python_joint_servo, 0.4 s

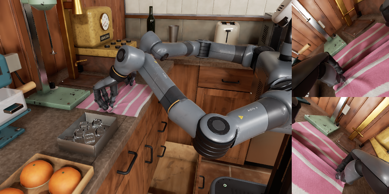R joints 88 34 -65 83 58 -83 66, 682 22 918, -1 -1 -100, 100 1 -1, 0, tips 16 37 124, 24 49 125, 6 49 125, -13 47 121. L joints 61 60 -39 97 59 -83 42, 681 242 918, -1 0 -100, -100 0 1, 0, tips 16 -37 124, 24 -50 125, 6 -50 125, -13 -47 121. Torso joints 453. Camera 328 882 1301, 27 -85 -44, -96 -29 -1
right.servo_j([1.532, 0.588, -1.142, 1.456, 1.017, -1.451, 1.160])
right.gripper.move(0.000)
right.move_thumb(0.016, 0.037, 0.124)
right.move_index(0.024, 0.049, 0.125)
right.move_middle(0.006, 0.049, 0.125)
right.move_ring(-0.013, 0.047, 0.121)
left.servo_j([1.068, 1.048, -0.676, 1.694, 1.028, -1.446, 0.741])
left.gripper.move(0.000)
left.move_thumb(0.016, -0.037, 0.124)
left.move_index(0.024, -0.050, 0.125)
left.move_middle(0.006, -0.050, 0.125)
left.move_ring(-0.013, -0.047, 0.121)
torso.move(0.453)

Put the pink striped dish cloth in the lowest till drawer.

right.servo_j([1.596, 0.607, -1.088, 1.459, 1.058, -1.513, 1.137])
right.move_thumb(0.022, 0.074, 0.105)
right.move_index(0.022, 0.027, 0.113)
right.move_middle(0.006, 0.037, 0.119)
left.servo_j([1.154, 1.072, -0.654, 1.689, 1.081, -1.508, 0.732])
left.move_thumb(0.022, -0.076, 0.105)
left.move_index(0.022, -0.027, 0.113)
left.move_middle(0.006, -0.037, 0.118)
left.move_ring(-0.013, -0.048, 0.121)
